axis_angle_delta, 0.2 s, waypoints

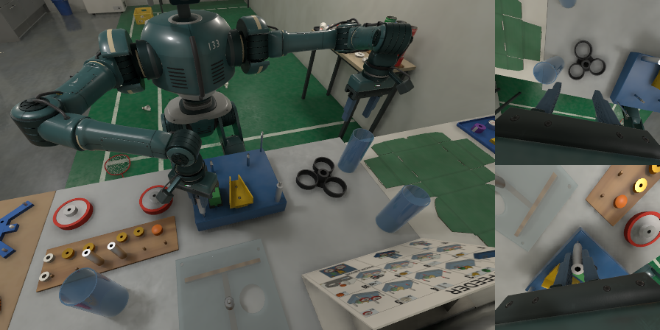R 475 -91 156, 0 0 -100, -62 -79 0, 18. L 416 412 293, 0 0 -100, -7 -100 0, 60. Base. Camera 827 -76 693, -62 22 -76, 32 95 1

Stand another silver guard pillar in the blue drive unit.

right position: 0.2 0.1 -1.9; rotation: 0.93 0.05 0.37 0.1; gripper: 0.0
left position: 0.0 0.0 -0.1
base: 0.0 0.0 0.0
